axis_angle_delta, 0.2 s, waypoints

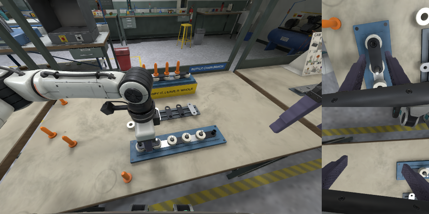R 315 -389 198, 0 0 -100, 0 100 0, 128. L 338 49 62, 0 0 -100, 98 21 0, 45. Base. Camera 150 0 452, 69 0 -72, 0 -100 0

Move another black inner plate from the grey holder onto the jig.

left position: 0.0 0.0 2.1; rotation: 0.00 0.00 1.00 0.5
base: 0.0 0.0 0.0
